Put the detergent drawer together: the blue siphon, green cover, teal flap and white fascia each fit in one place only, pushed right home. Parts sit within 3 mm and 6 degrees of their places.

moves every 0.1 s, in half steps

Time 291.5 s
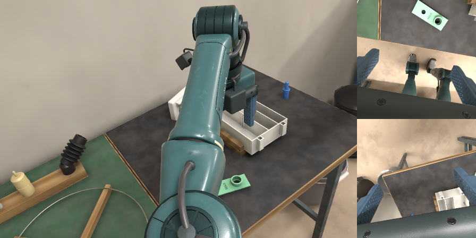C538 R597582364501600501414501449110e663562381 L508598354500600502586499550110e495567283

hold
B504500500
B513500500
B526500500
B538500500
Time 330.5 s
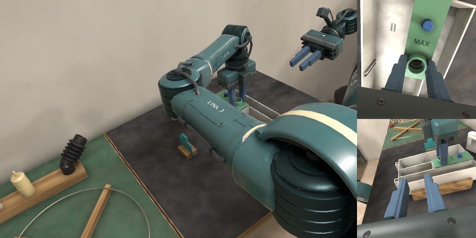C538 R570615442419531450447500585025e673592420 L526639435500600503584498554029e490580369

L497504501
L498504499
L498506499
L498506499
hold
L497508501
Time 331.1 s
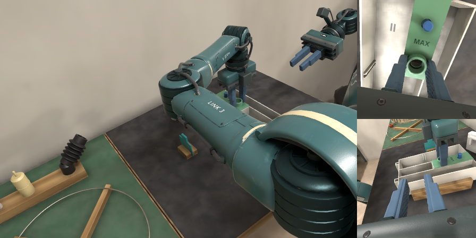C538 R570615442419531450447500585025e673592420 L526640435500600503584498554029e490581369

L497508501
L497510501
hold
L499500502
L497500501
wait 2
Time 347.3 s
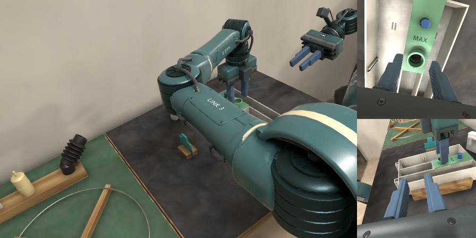C538 R570615442419531450447500585025e673592420 L526635435500600503584498554042e490578369

L481470485497498501500
L464476474
L451482466
L442490460
L442496460
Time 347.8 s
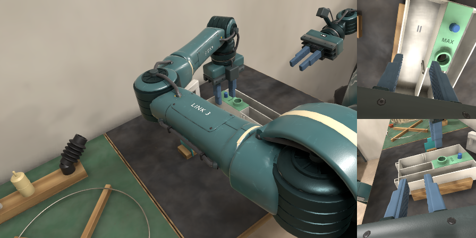C538 R570615442419531450447500585025e673592420 L514630427500600502584499554042e480575362

L447500463
L449502465
L445504464
L446504465
L448504466
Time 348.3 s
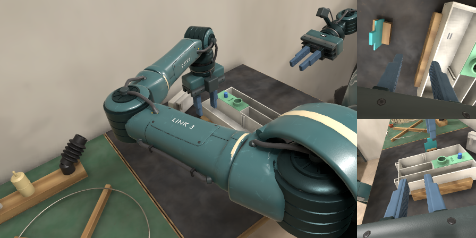C538 R570615442419531450447500585025e673592420 L500630417500600502584499554042e468576351

L450504467
L450506470
L454508472
L457512474
L465522477
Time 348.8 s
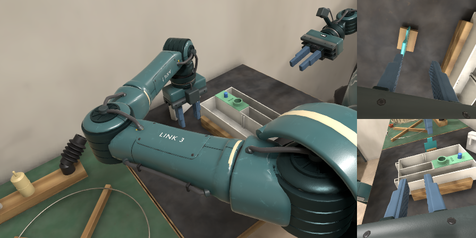C538 R570615442419531450447500585025e673592420 L487633410500600502584499554042e461577340

L473528483
L482524488
L488518492
L493508496
L498502499
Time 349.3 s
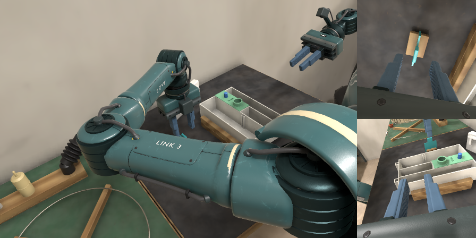C538 R570615442419531450447500585025e673592420 L483638407500600502584499554042e459579336

hold
hold
L500504500500500500480
L498508499
L496514499
L496518499
